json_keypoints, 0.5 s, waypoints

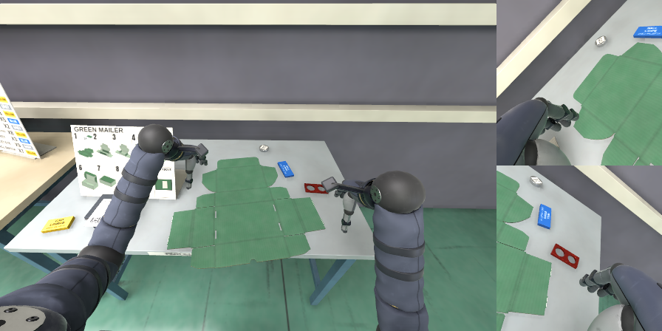R 505 -163 196, 0 0 -100, 100 0 0, 96, tips 15 -12 123, 21 106 124, 4 106 125, -13 107 122, -28 104 102. L 543 296 203, 0 0 -100, -100 0 0, 96, tips 15 12 123, 21 -106 124, 4 -106 125, -13 -107 122, -28 -104 102. Base. Head 13 41. Camera 133 20 633, 74 18 -65, 23 -97 0
{"right": {"points": [504.7, -162.9, 315.6, 446.7, -163.0, 195.6, 562.7, -163.0, 195.5], "thumb": [14.9, -11.9, 123.1], "index": [21.1, 105.6, 124.3], "middle": [3.9, 106.2, 125.3], "ring": [-12.6, 106.7, 121.6], "little": [-28.2, 104.3, 102.2]}, "left": {"points": [542.6, 295.6, 323.1, 484.6, 295.6, 203.1, 600.6, 295.6, 203.1], "thumb": [15.0, 12.0, 123.1], "index": [21.1, -105.7, 124.2], "middle": [4.0, -106.2, 125.3], "ring": [-12.6, -106.9, 121.5], "little": [-28.2, -104.4, 102.2]}, "base": [0.0, 0.0, 0.000], "head": [0.234, 0.708]}

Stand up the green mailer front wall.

{"left": {"points": [523.4, 293.3, 313.2, 488.1, 287.0, 189.8, 579.4, 288.0, 197.7], "thumb": [15.2, -6.1, 124.7], "index": [21.0, -88.0, 126.0], "middle": [4.0, -91.4, 125.3], "ring": [-12.5, -91.8, 121.7], "little": [-27.2, -93.7, 107.2]}}
